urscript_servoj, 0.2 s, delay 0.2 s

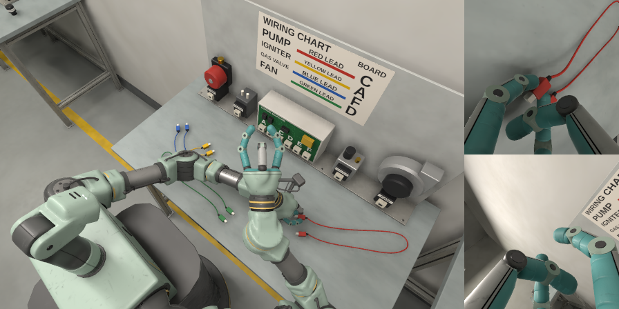R joints 58 37 -34 140 26 -50 -111, 480 -73 1356, 64 62 46, 35 30 -89, 36, tips 0 28 102, 21 13 147, -21 13 147. L joints 63 -5 -71 80 65 -79 -134, 556 -222 912, 39 -51 -77, 45 -62 64, 22, tips 0 -29 102, 14 -5 149, -14 -5 149. Torso joints 376. Base. Camera 163 -315 1896, 35 39 -85, 71 -71 -3
servoj([1.0192, 0.6477, -0.5941, 2.4476, 0.4611, -0.8795, -1.9370]) # right
rq_move(191) # right
set_thumb([0.000, 0.028, 0.102]) # right
set_index([0.021, 0.013, 0.147]) # right
set_middle([-0.021, 0.013, 0.147]) # right
servoj([1.1022, -0.0804, -1.2461, 1.3927, 1.1300, -1.3776, -2.3379]) # left
rq_move(215) # left
set_thumb([0.000, -0.029, 0.102]) # left
set_index([0.014, -0.005, 0.149]) # left
set_middle([-0.014, -0.005, 0.149]) # left
set_torso([0.376])
set_base([0.000, 0.000, 0.0000])

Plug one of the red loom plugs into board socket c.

servoj([1.3558, 0.9232, -0.9141, 2.3756, 1.0855, -0.8102, -2.1371]) # right
rq_move(192) # right
set_thumb([0.000, 0.028, 0.101]) # right
set_index([0.021, 0.012, 0.147]) # right
set_middle([-0.021, 0.012, 0.147]) # right
servoj([1.0995, 0.2548, -1.2902, 1.9472, 0.8718, -1.3036, -2.5518]) # left
rq_move(242) # left
set_thumb([0.000, -0.028, 0.102]) # left
set_index([0.003, -0.002, 0.145]) # left
set_middle([-0.003, -0.003, 0.145]) # left
set_base([0.000, 0.000, 0.0002])
